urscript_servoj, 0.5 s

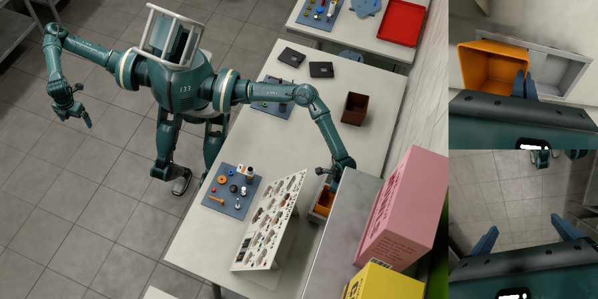R joints -6 117 25 117 -58 92 -145, 339 -341 299, 0 0 -100, 0 100 0, 110. L joints 7 108 -42 63 -57 71 -141, 259 728 127, 0 0 -100, -98 17 0, 3. Torso joints 364. Base. Camera 1078 537 1679, -49 -16 -86, -29 96 -2
servoj([-0.1085, 2.0483, 0.4333, 2.0456, -1.0109, 1.6038, -2.5246]) # right
rq_move(0) # right
servoj([0.1246, 1.8895, -0.7274, 1.0977, -0.9893, 1.2324, -2.4599]) # left
rq_move(249) # left
set_torso([0.364])
set_base([0.000, 0.000, 0.0000])

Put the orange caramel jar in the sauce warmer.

servoj([0.1191, 1.8665, -0.7306, 1.0903, -0.9984, 1.2129, -2.4605]) # left
rq_move(255) # left
